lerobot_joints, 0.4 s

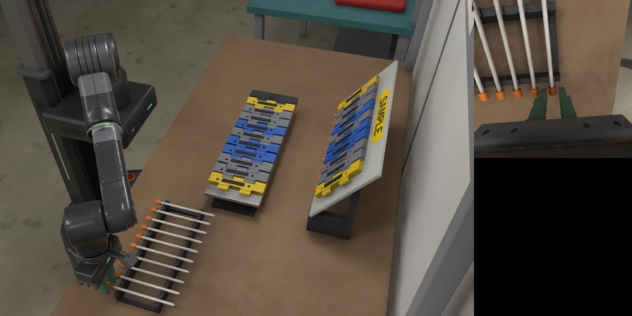R joints 56 67 39 0 74 -56, 398 -629 41, 0 0 -100, 0 -100 0, 19. Torso joints 480. Base. Camera 862 -1085 1009, -22 67 -70, 95 30 -1
{"j1.pos": 56.5, "j2.pos": 67.0, "j3.pos": 39.3, "j4.pos": -0.2, "j5.pos": 73.5, "j6.pos": -56.4, "grip.pos": 18, "t1.pos": 480.0, "forward.pos": 0.0, "left.pos": 0.0, "turn_left.pos": 0.0}

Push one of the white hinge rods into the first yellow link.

{"j1.pos": 56.5, "j2.pos": 67.1, "j3.pos": 39.1, "j4.pos": -0.2, "j5.pos": 73.6, "j6.pos": -56.4, "grip.pos": 0, "t1.pos": 480.0, "forward.pos": 0.1, "left.pos": 0.2, "turn_left.pos": 0.0}
